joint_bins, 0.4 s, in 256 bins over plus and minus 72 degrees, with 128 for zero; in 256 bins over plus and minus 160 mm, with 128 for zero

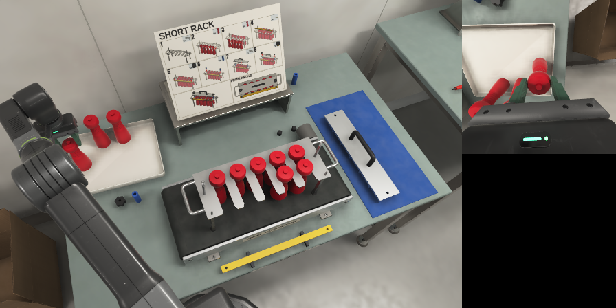R joints -12 72 31 0 77 22, 792 89 148, 0 0 -100, 17 98 0, 48. Torso joints 467. Base. Camera 40 -63 1082, 42 -26 -87, -51 -86 1

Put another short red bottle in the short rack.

128 123 127 128 134 128 89 128 128 128 128
